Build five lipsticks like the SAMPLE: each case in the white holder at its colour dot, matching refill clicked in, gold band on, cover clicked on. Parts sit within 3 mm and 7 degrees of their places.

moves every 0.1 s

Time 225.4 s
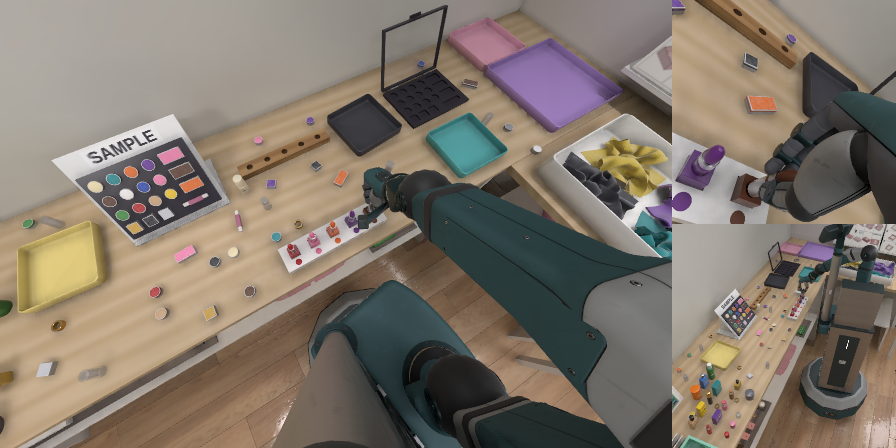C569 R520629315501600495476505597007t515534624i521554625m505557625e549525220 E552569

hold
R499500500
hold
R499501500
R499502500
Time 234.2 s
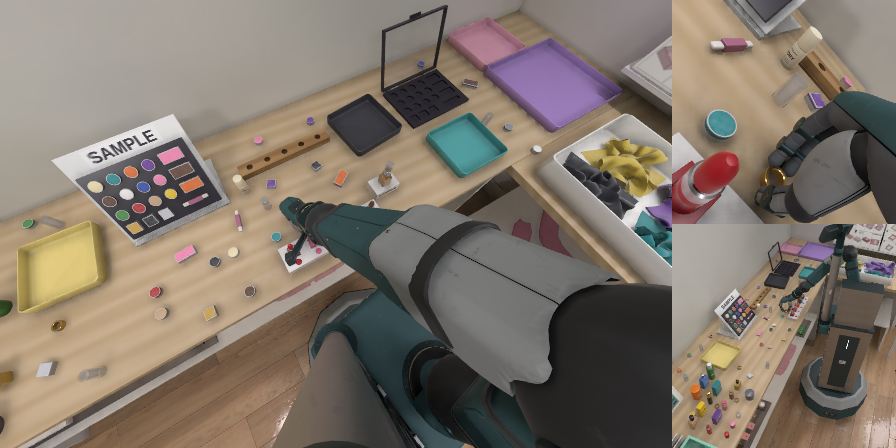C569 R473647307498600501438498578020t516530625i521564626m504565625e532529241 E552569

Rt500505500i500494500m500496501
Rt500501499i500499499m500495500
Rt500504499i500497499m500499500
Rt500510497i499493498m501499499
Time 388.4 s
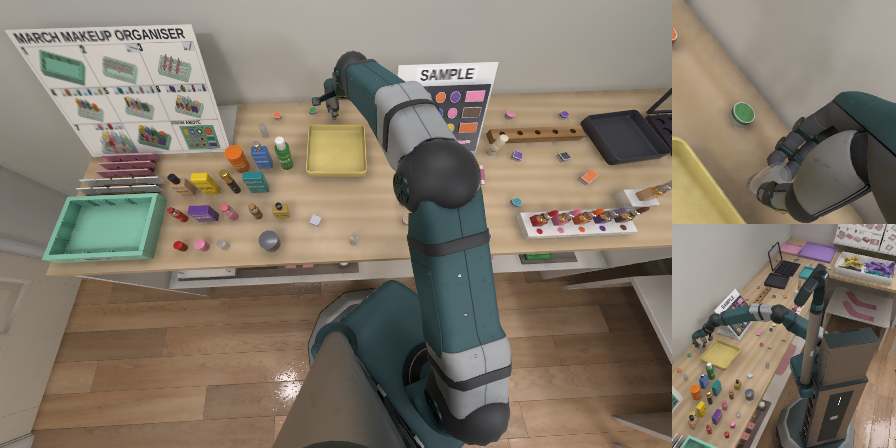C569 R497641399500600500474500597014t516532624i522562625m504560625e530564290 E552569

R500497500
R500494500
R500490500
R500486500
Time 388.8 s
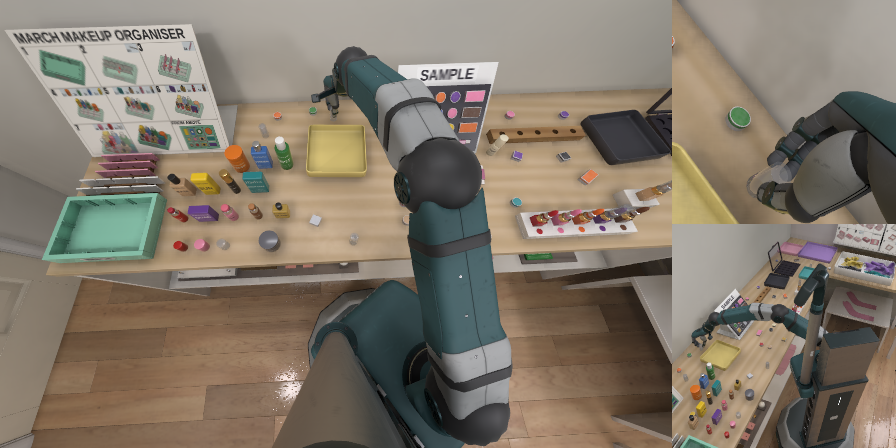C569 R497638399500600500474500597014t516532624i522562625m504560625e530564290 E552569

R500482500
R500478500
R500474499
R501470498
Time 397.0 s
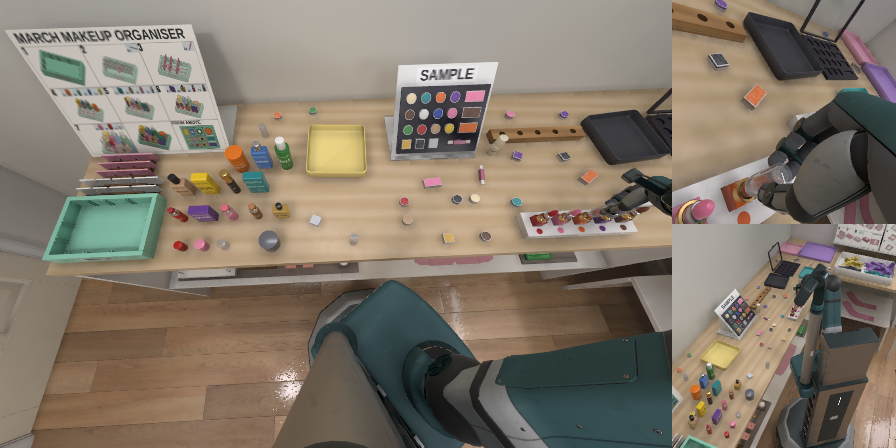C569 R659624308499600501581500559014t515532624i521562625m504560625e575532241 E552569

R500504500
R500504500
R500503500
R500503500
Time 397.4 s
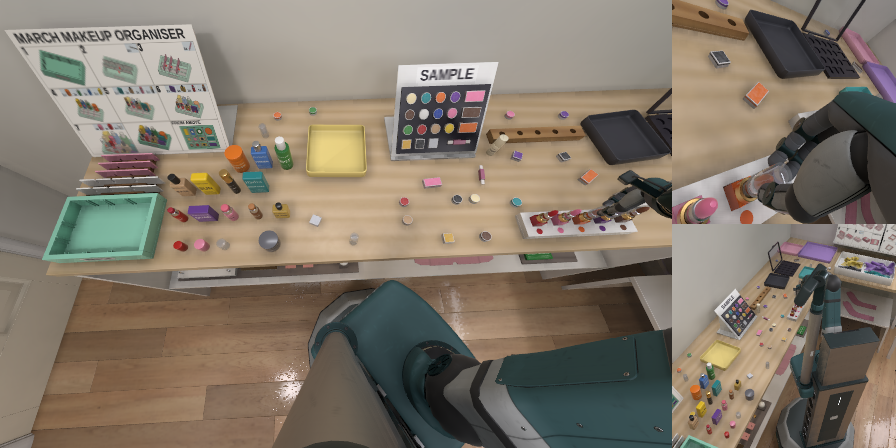C569 R659626308499600501581500559014t515532624i521562625m504560625e576532241 E552569

R500504500
R500504500
R500503500
R500503500
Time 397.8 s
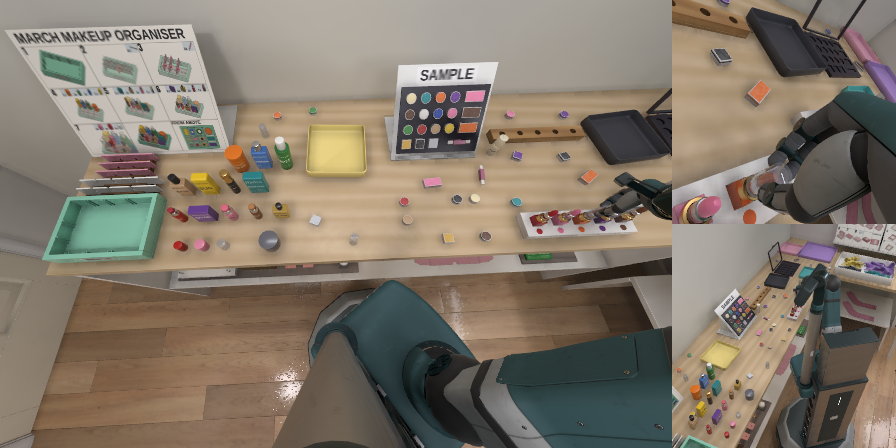C569 R659627308499600501581500559014t515532624i521562625m504560625e576532241 E552569

R500503500
R499503500
R499503500
R500503500
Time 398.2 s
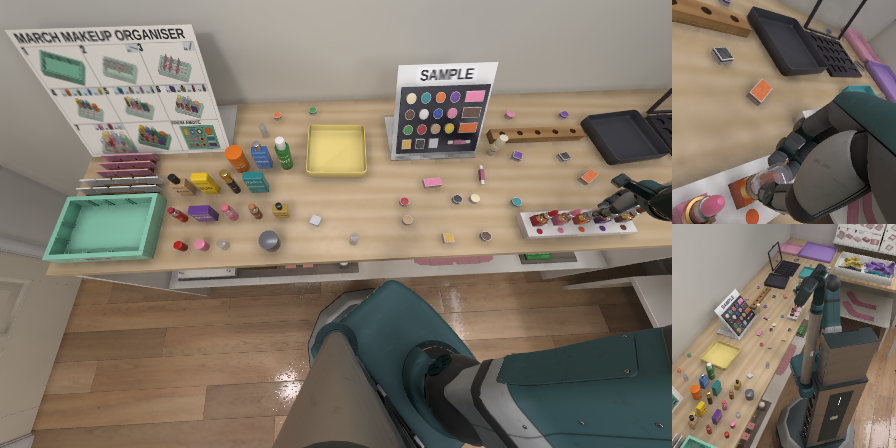C569 R659628309499600501581500559014t515532624i521562625m504560625e577532242 E552569

R500504500t501516495i499490497m500493497
Rt502518493i499489496m500492496
Rt502520493i499487496m501491496
R500500500
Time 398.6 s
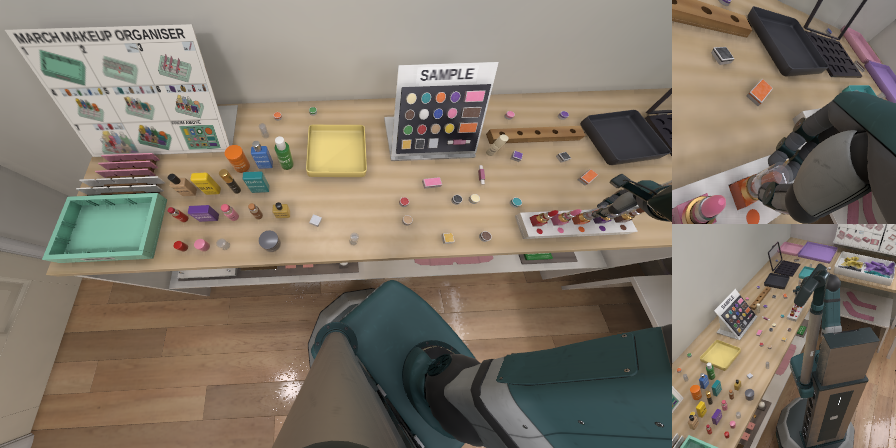C569 R659629309500600501581500559013t515533624i521562625m504560625e577532242 E552569

R500500499
hold
hold
hold
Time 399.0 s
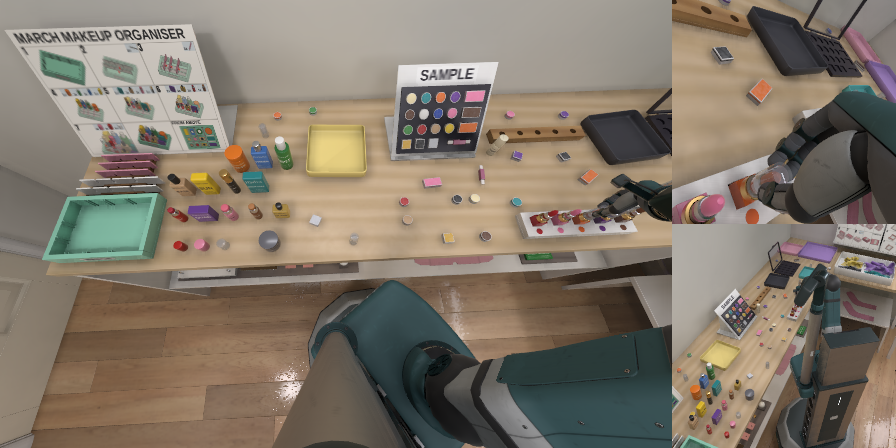C569 R659628308499600501581500559013t515533624i521562625m504560625e577532242 E552569

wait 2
R500500499
R500499499
R500498500t501518494i499489496m500492497
Rt500513496i500492497m500494497
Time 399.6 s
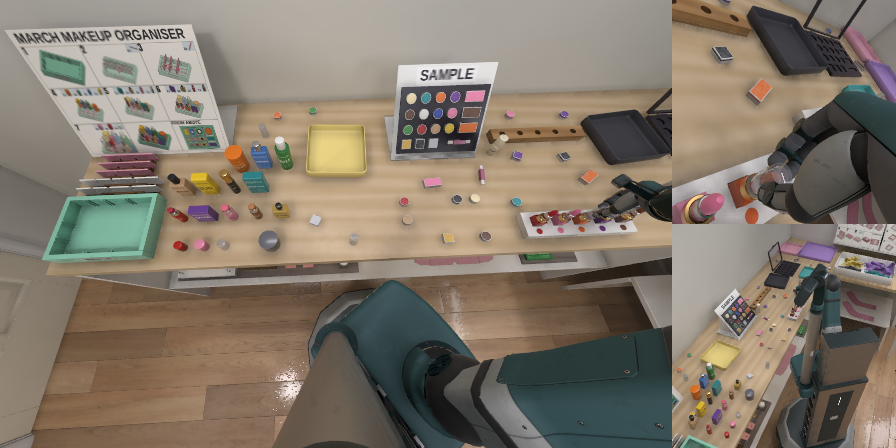C569 R659628308499600501581500559013t515533624i521562625m504560625e576532241 E552569

R500498501
hold
R500499500t501514496
hold
hold
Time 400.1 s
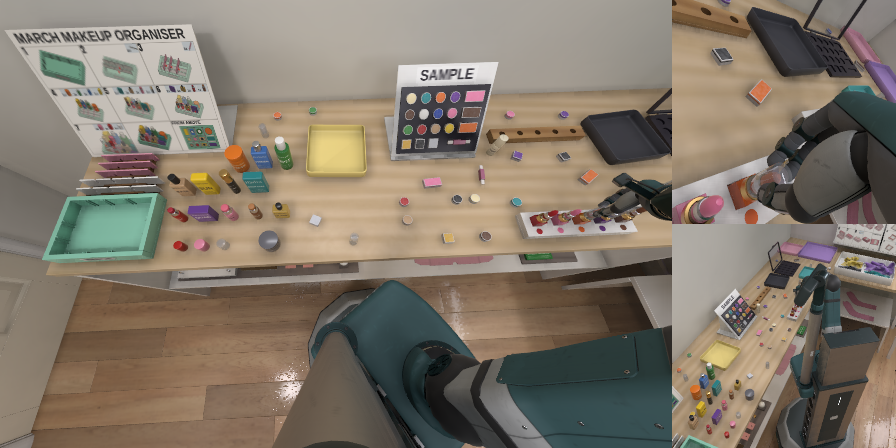C569 R659628308499600501581500559014t515532624i522561625m504560625e576532241 E552569

hold
R500500500
R500501500
hold
R500502500
R500502500
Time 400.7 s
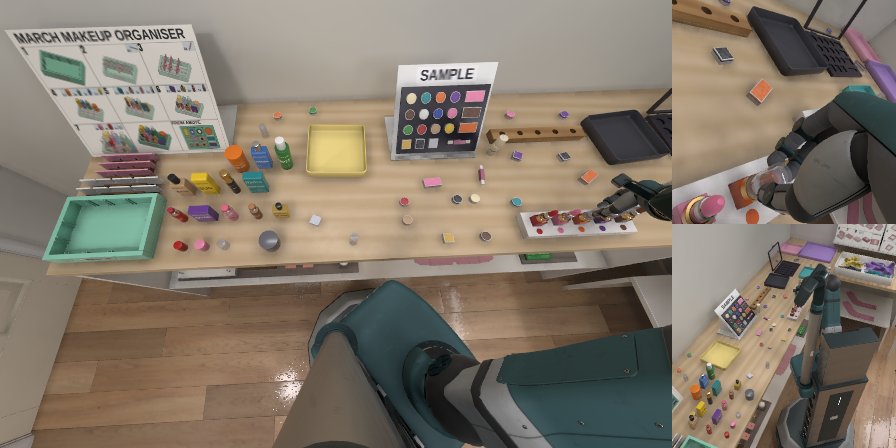C569 R659628309499600501581500559014t515532624i522561625m504560625e576532242 E552569

R500502500
R500502500
R500503500t501515495i499491497
Rt502518494i499490497m501493498
R500500500t502520493i499488496m501493497
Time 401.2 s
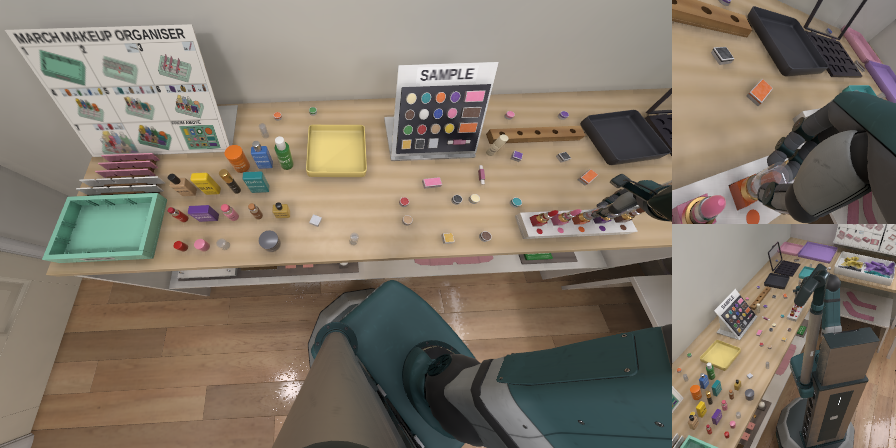C569 R659629309499600501581500559013t515533624i522562625m504560625e577533242 E552569

Rt502521493m501492497
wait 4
Rt501514495i499491497m500494497
Rt500504499i500497499m500498499
Rt500499500i500501500m500501500
Rt500497500i500504500m500504500
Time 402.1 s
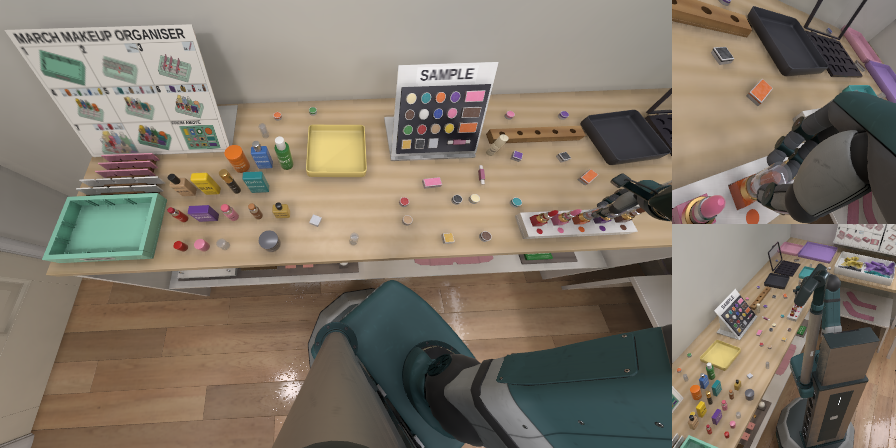C569 R659628309499600501581500559016t515531624i523563625m504562625e577532242 E552569

Rt500495500i500505500m500507500
Rt500490500i499510500m500511500
Rt500492500i499508500m500508500
Rt500496500i499503500m500504500
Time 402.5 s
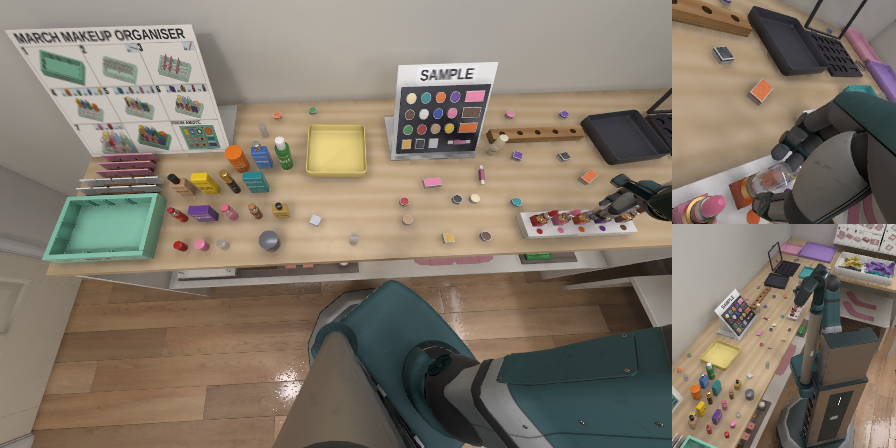C569 R659629309499600501581500559035t515523624i522572625m504572625e577532242 E552569

hold
hold
R500496499t500498500i500501500m500501500
R500492499
R500488500
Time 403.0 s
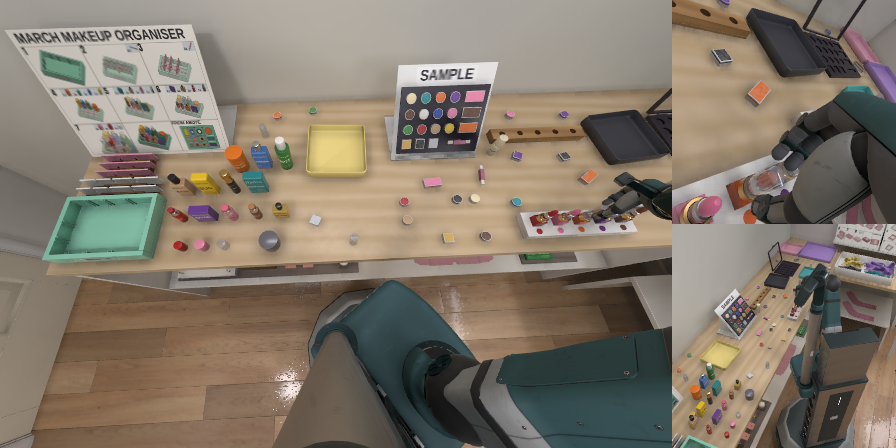C569 R659627308499600501581500559036t515521624i521572625m504573625e576532241 E552569

R500485501
R500480500
R498477499
R491477500500499500500
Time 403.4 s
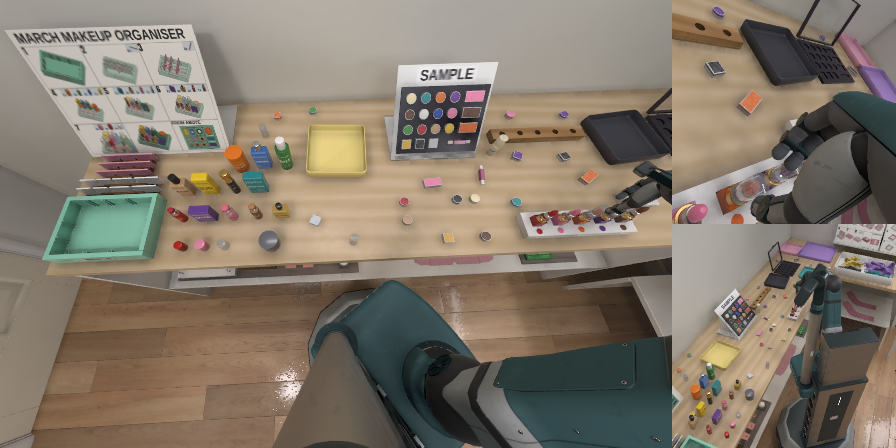C569 R658618308499600501581500559037t515521624i521572625m504573625e573531239 E552569

R482480502500497500500
R472488504499495500500
R465496506500494500500
R459500508500493500500
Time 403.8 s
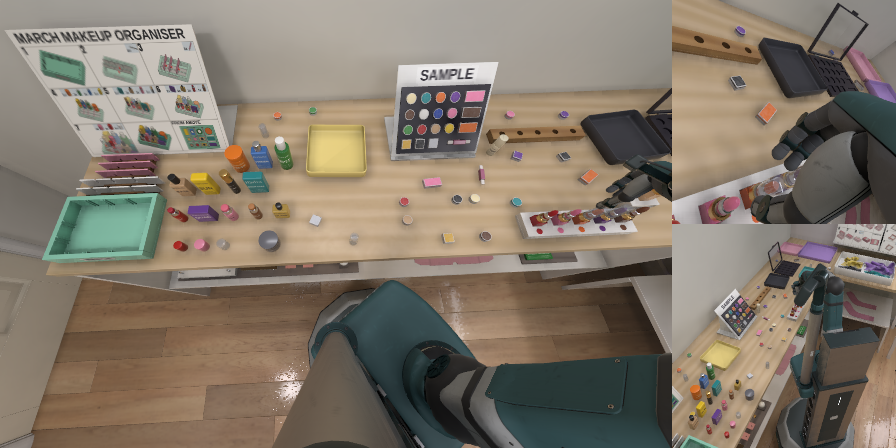C569 R646614310500600501576500565037t515521624i521572625m504573625e566528235 E552569

R454500510500492500500
R450500511499490501500
R446501511499489501500
R445501512500489501500
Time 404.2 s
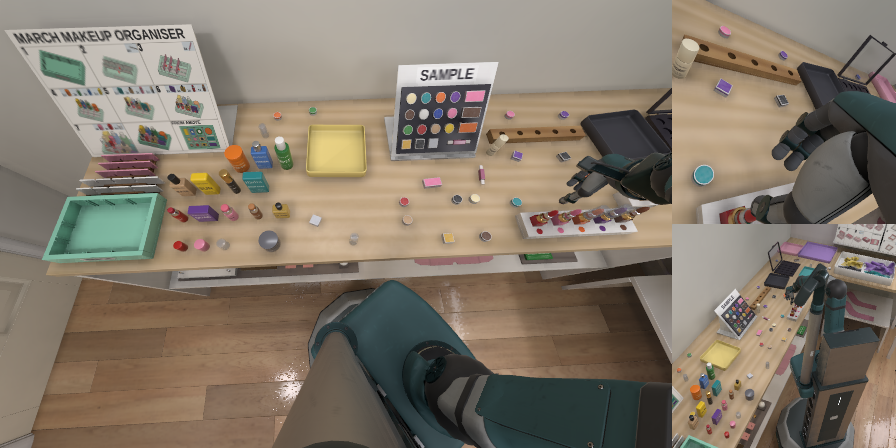C569 R625614314500600500566500575037t515521624i521572625m504573625e557526230 E552569

R444499513500488500500
R444499513500488500500
R443500511500487501500
R443500511500487501500
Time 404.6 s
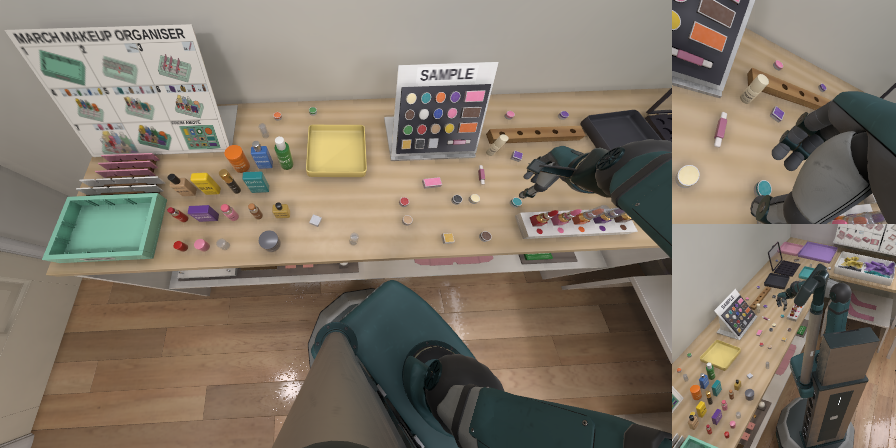C569 R603614318500600500552500586037t515521624i521572625m504573625e550525223 E552569

R442500512500486501500
R442500512500486501500
R443500511500486501500
R443500512500485501500
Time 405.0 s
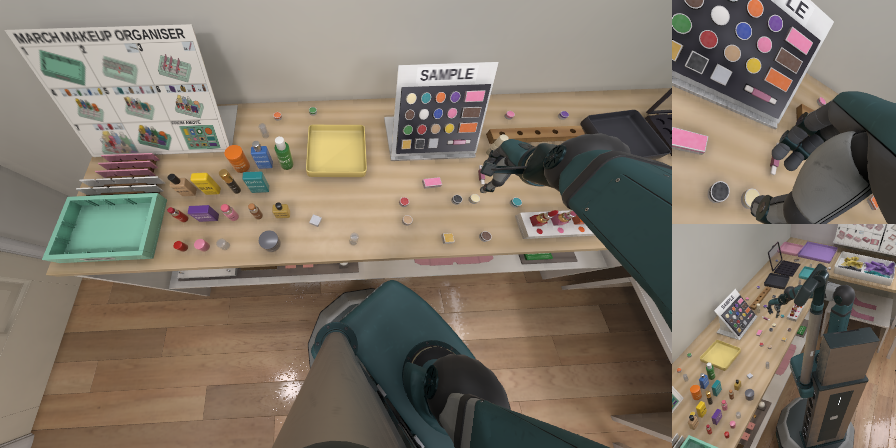C569 R581614322500600500534500594037t515521624i521572625m504573625e548525219 E552569

R442501513500485500500
R442501514500485501500
R442501515500485501500
R442501516500485501500
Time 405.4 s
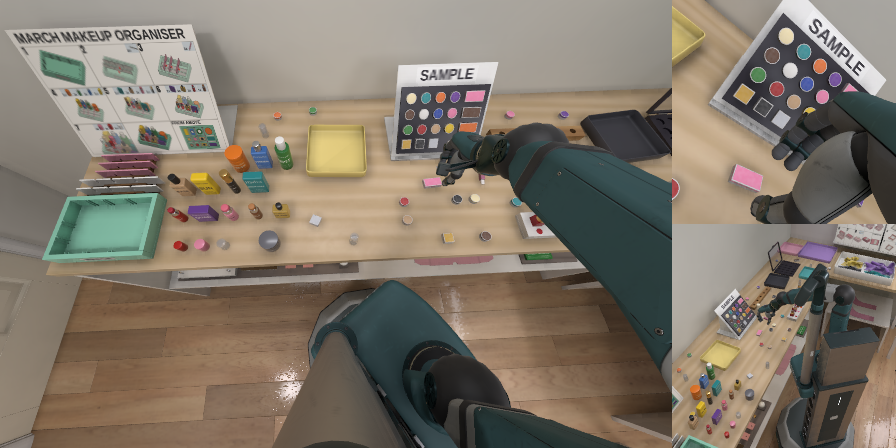C569 R559614328501600499512500599037t515521624i521572625m504573625e548525219 E552569

R443500517501485501500
R443501517501486501500
R443502517500487501500
R444502518500487501500
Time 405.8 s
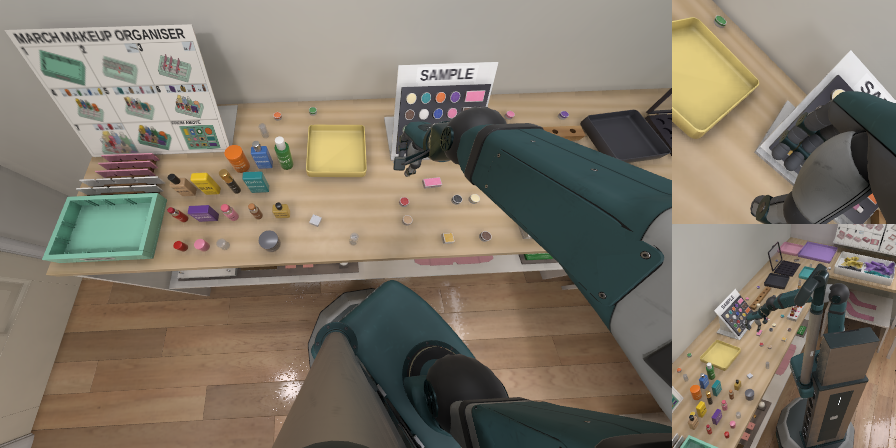C569 R537615335501600500493501600037t515521624i521572625m504573625e548525225 E552569

R444501520500488501500
R445500521500489501500
R445500521501489501500
R445500521501490501500
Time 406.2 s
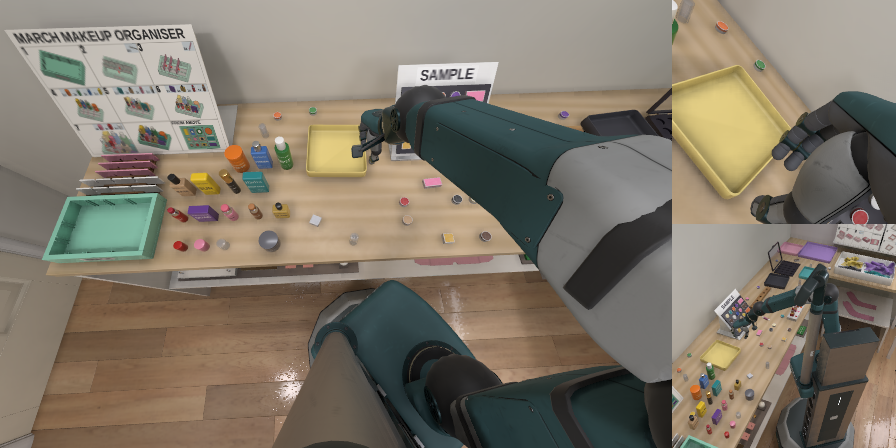C569 R516615343501600500476500597037t515521624i521572625m504573625e545526236 E552569

R446499521500490501500
R447499523500491501500
R448499525501492501500
R448500527501493501500
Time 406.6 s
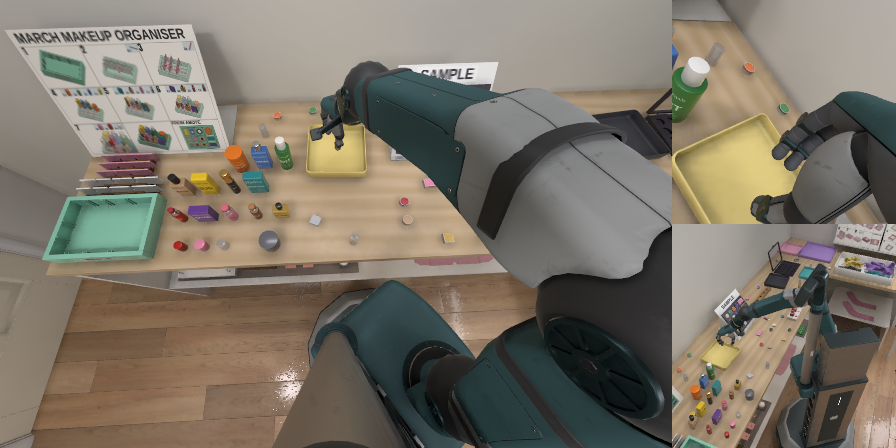C569 R497615352501600500466501594037t515521624i521572625m504573625e538530249 E552569

R448501528500493501500
R449500527500494501500
R451499526501494501500
R452497526501494501500
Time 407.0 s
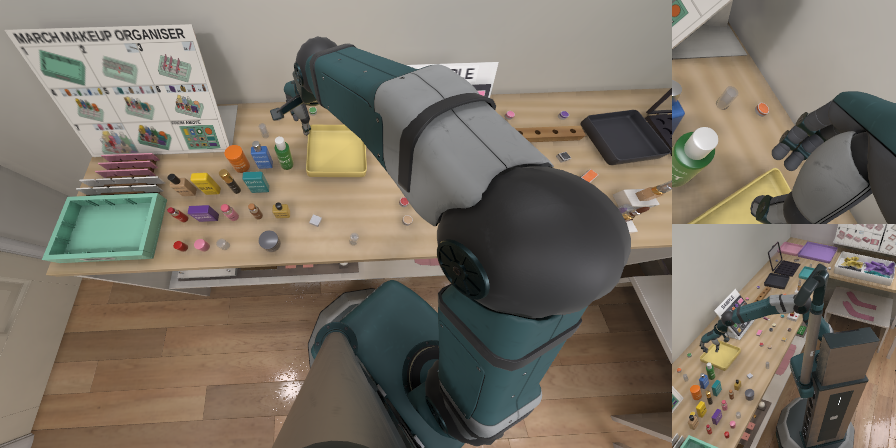C569 R475614365500600500456501590037t515521624i521572625m504573625e529538262 E552569

R452496528501495501500
R452499529501495501500
R452502528501496501500
R455505526500496501500
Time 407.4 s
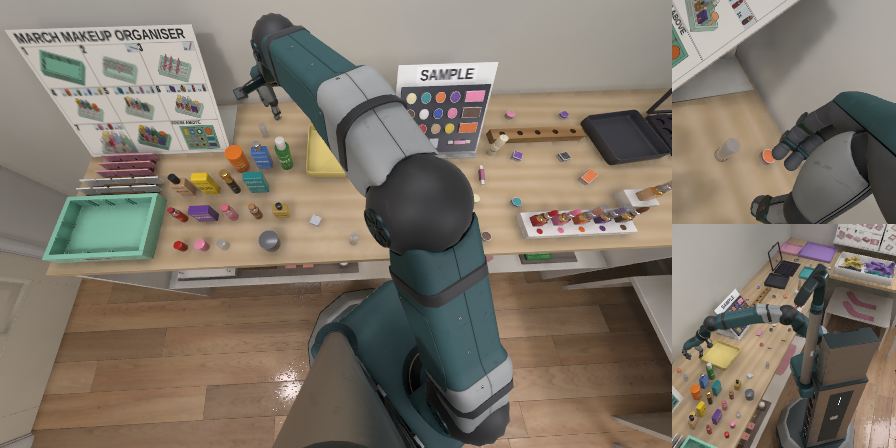C569 R455614376500600499451501587037t515521624i521572625m504573625e518552275 E552569

R458508523500496500500
R468517518501497500500
R478527513
R488532508
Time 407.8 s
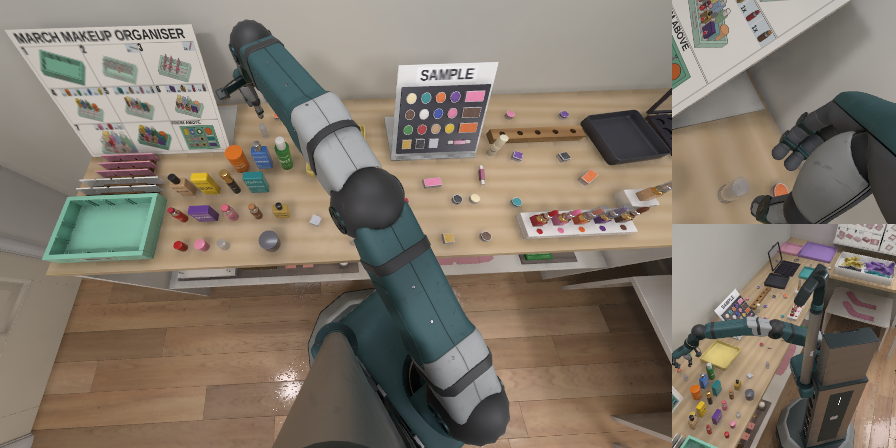C569 R443622383501600499447501585037t515521624i521572625m504573625e509571285 E552569

R495533504501500501500
R498530501
R499527499
R499523499
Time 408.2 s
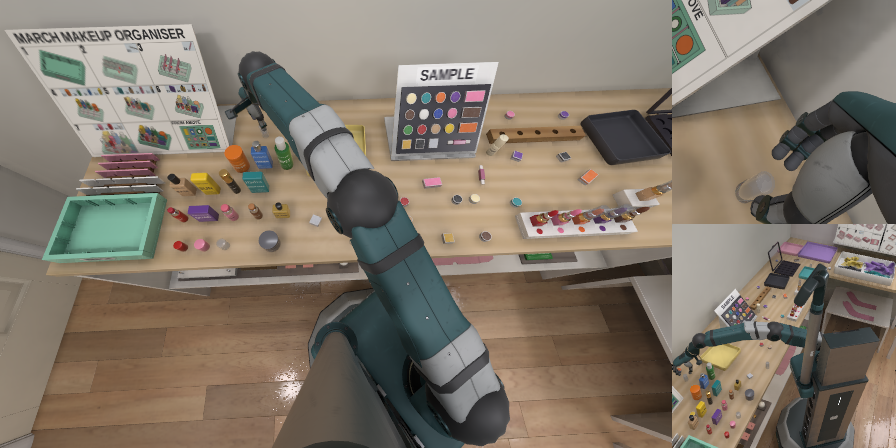C569 R442635384500600500447500585037t515521624i521572625m504573625e508574286 E552569

R500519499
R500513499
R501509500
R501505500
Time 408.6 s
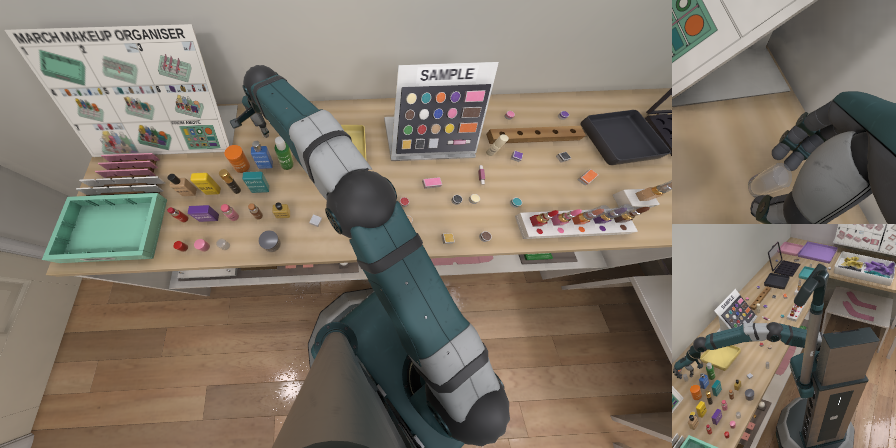C569 R442640384500600500447500585037t515521624i521572625m504573625e507575286 E552569

R500503501
hold
R500500500
hold
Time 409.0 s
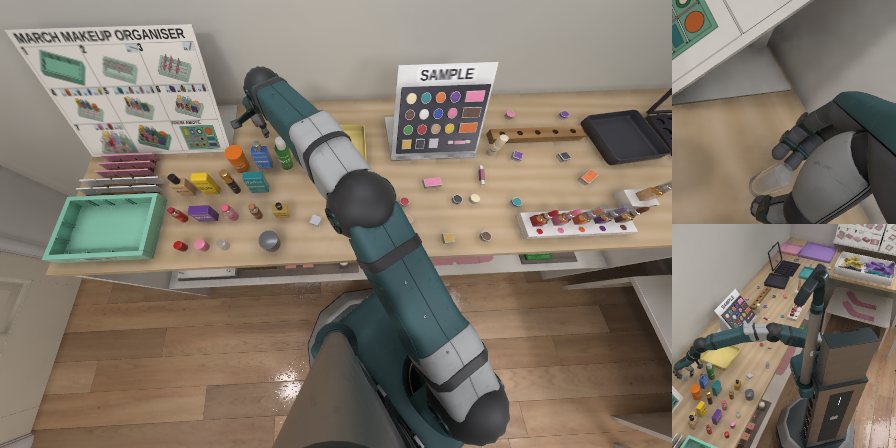C569 R442641384500600500447500585037t515521624i521572625m504573625e507576287 E552569

hold
R501499501
R501499502
hold
hold
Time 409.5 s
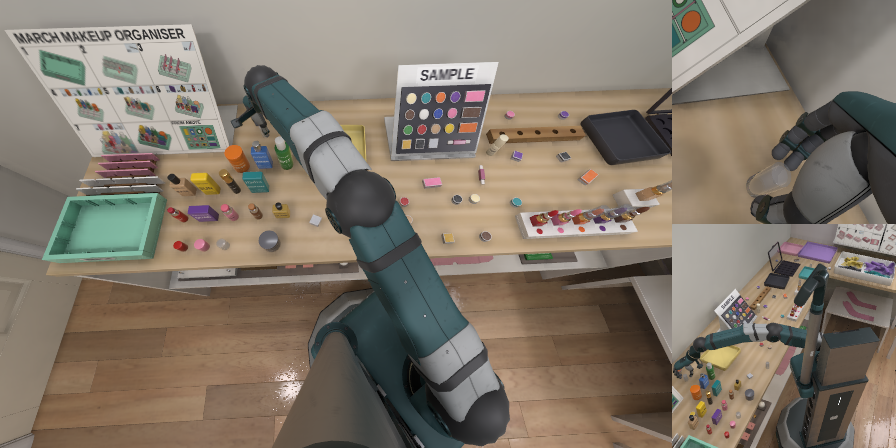C569 R442640384500600500447500585037t515521624i521572625m504573625e507576287 E552569

hold
Rt500505500i500497500m500495500
hold
Ri500497500m500495500
Rt500504500i500497500m500495500
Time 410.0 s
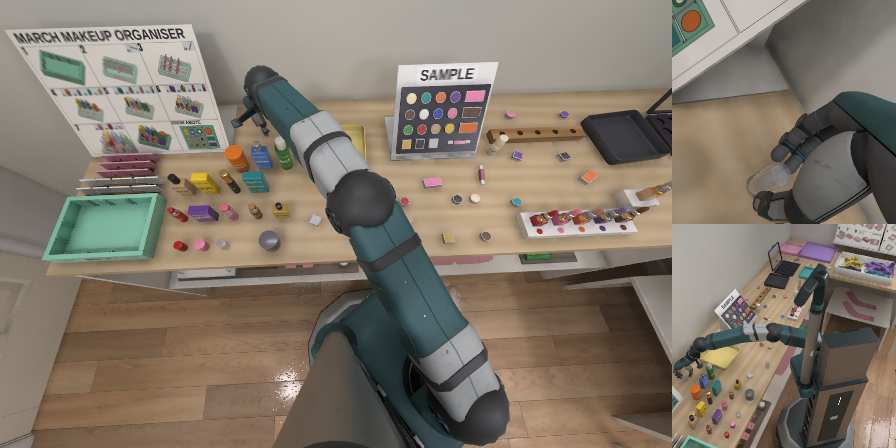C569 R443640384500600500447500585030t515525624i521570625m504569625e507576287 E552569

Rt500503500i500497500m500495500
Rt500503500i500497500m500495500
Rt500503500i500497500m500495500
Rt500504500i500497500m500495500
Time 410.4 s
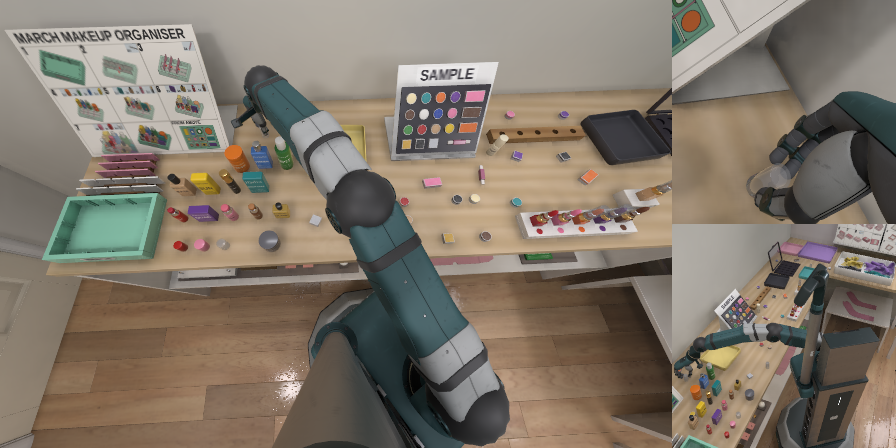C569 R443640384500600500447500585021t515528624i521566625m504562625e507576287 E552569

Rt500504500i500497500m500495500
Rt500499500i500497501m500500499
Ri500497500m500501499
Ri500496500
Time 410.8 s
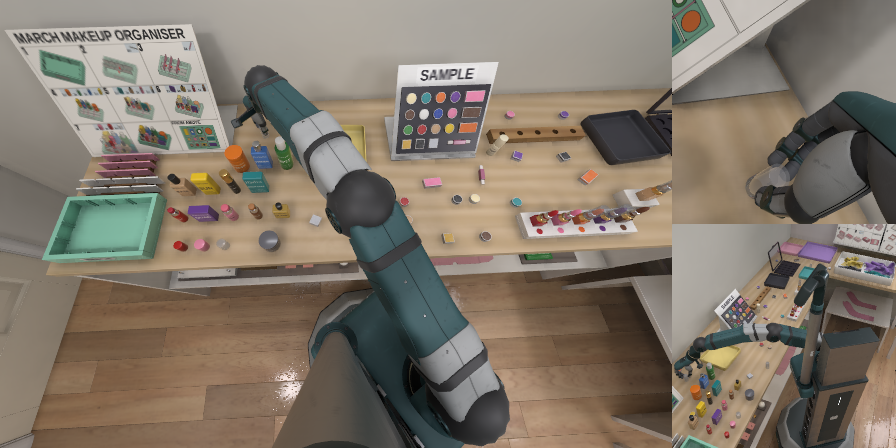C569 R443640384500600500447500585018t516528624i521563626m504561625e507576287 E552569

Ri500494500
Rt500506499i500497499m500499500
Rt501514497i499494498m500496499
Rt502519494i499491496m500495498
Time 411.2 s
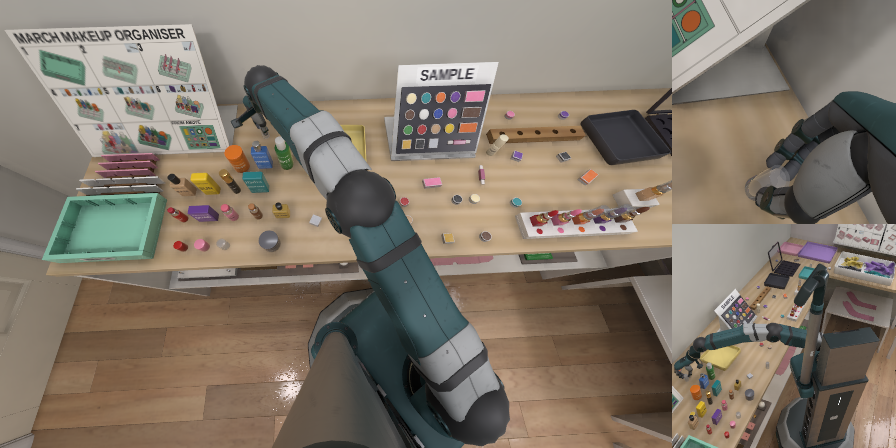C569 R443640384500600500447500585016t515530624i521561625m504560625e507576287 E552569

Rt502517495i499490496
Ri499488496m500494498
hold
Rm501495498
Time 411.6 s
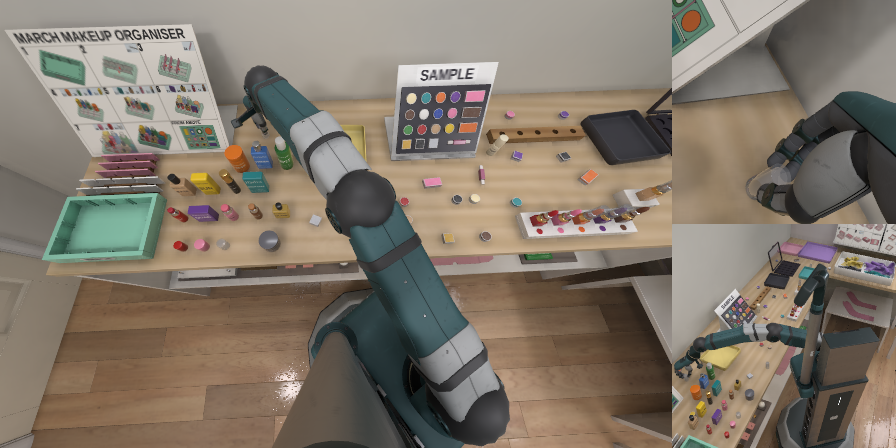C569 R443640384500600500447500585014t515531624i521561625m504560625e507576287 E552569

R500497500
R500494500
R501491500
R501487500
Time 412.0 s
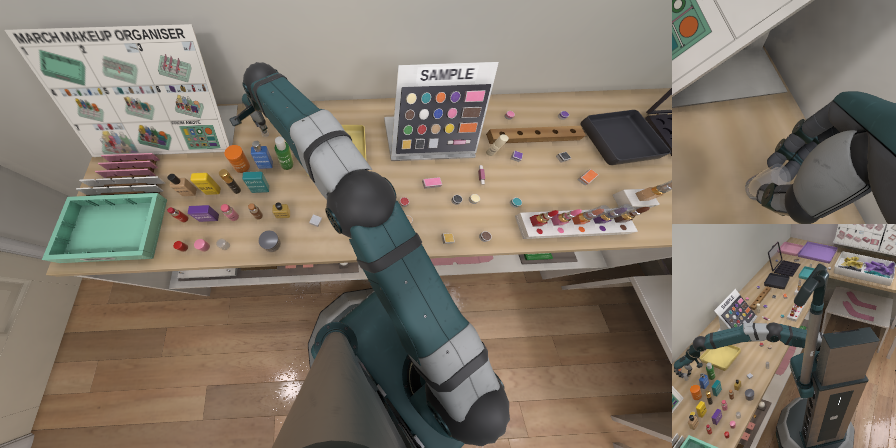C569 R443638384500600500447500585014t515531624i521561625m504560625e507576287 E552569

R501483501
R500479501
R500475501
R500470500
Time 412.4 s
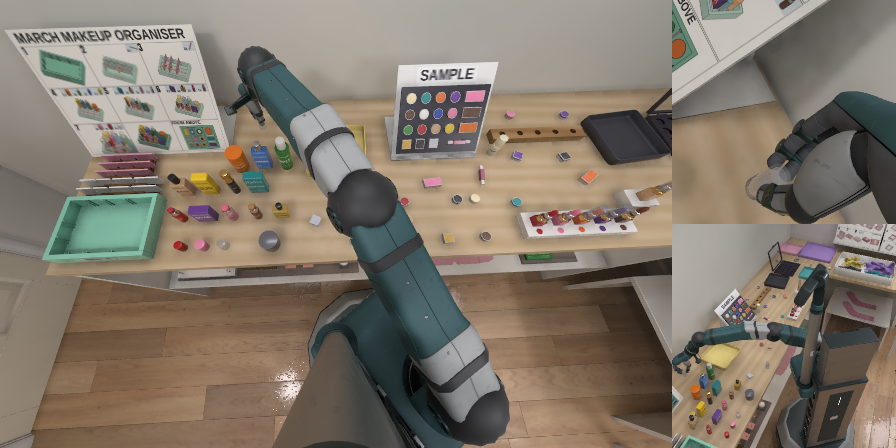C569 R443630385500600500447500585014t515531624i521561625m504560625e508575287 E552569

R503465498
R506462495
R516464488500501500500
R526470482499502500500
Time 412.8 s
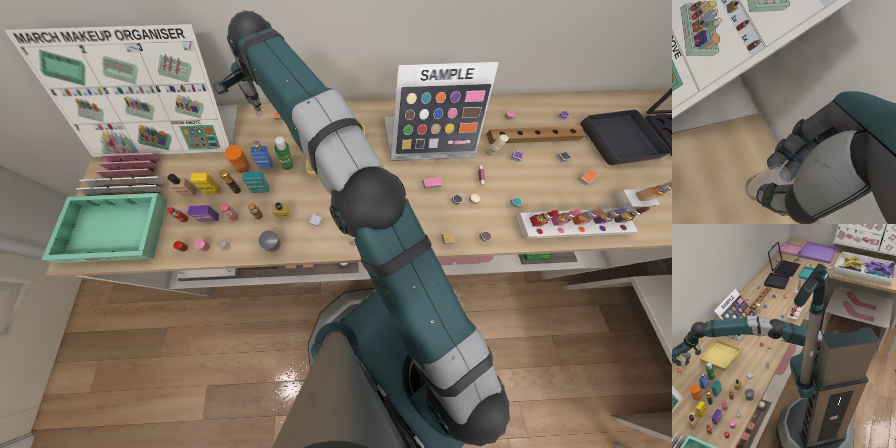C569 R446616383500600500448500585014t515531624i521561625m504560625e510568284 E552569

R536480478500503500500
R541491476500504500500t501517494i499487495m500494497
R544498476499504500500t501516495i500488496m500495498
R545500475499504499500t501517495i500487495m500494498
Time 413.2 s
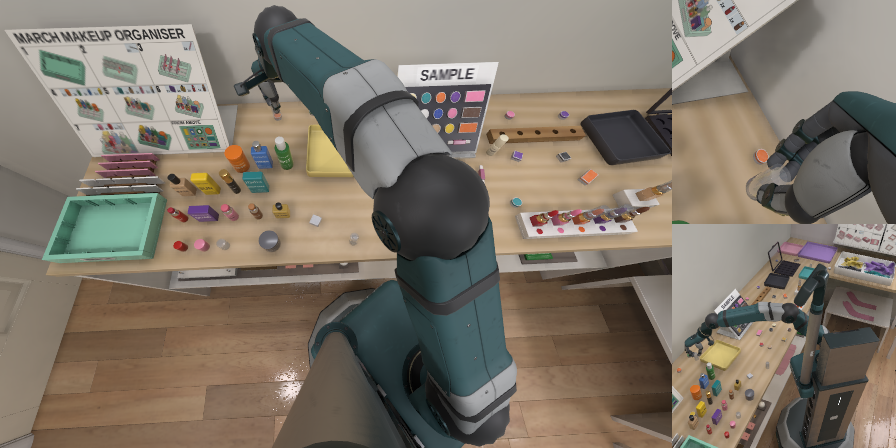C569 R462610373499600501453499588014t515531624i521561625m504560625e521548272 E552569

R546502474499504499500t502520494i499486495
R547503473499505499500t502522492i498485494m500493497
R547502473500505499500
R546501474500505499500
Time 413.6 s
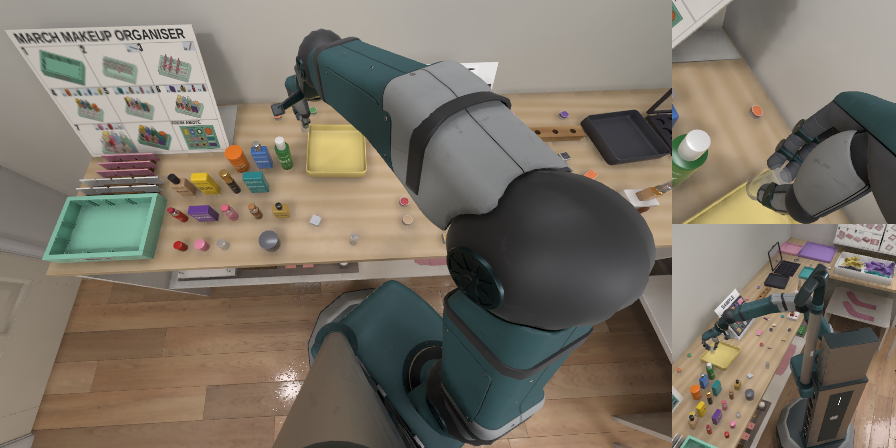C569 R481611362500600501458499591013t515532624i521560625m503560625e531536259 E552569

R544501474499506500500
R542501473499506500500
R543501473499506500500
R544501473499507499500
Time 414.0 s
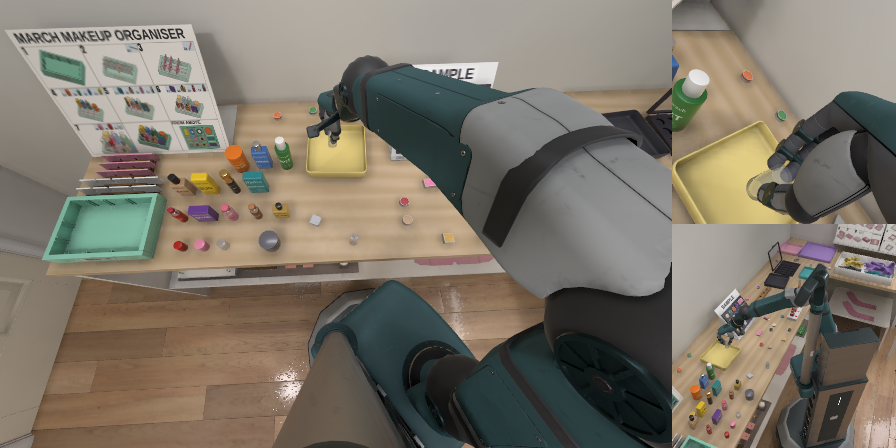C569 R498612350500600501467499594013t515532624i521560625m503560625e540529245 E552569

R546501475499507500500
R547501477499508499500
R549501479499509499500
R550501481499510499500
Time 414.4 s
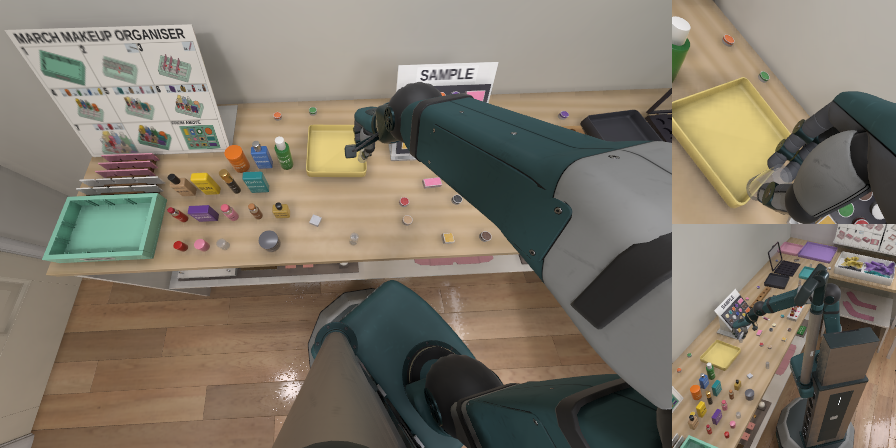C569 R517612339500600501478499597013t515532624i521560625m503560625e546526232 E552569

R550500482500510500500
R550500482500511500500
R552500482499512499500
R555499483499513499500
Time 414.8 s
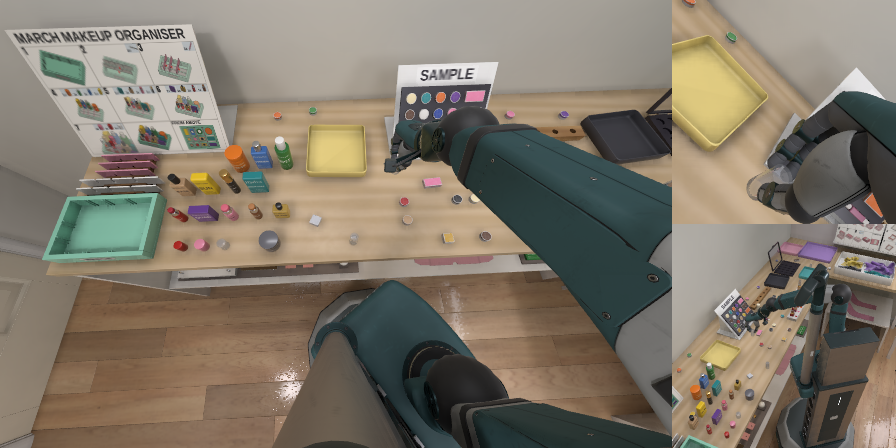C569 R537612331499600501494499600013t515532624i521560625m503560625e548525222 E552569

R555500484499513499500
R554501486499513499500
R554501489500514499500
R556500492500514499500
